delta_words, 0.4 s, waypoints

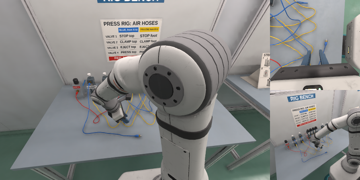R -49 518 374, 40 91 13, 30 1 -95, 29. Base. Head -6 40. Camera 1431, 0 64 77, 100 0 0

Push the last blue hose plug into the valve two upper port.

R right 54 down 75 near 44 tipnear 1 cw 16 B500500500 E500500
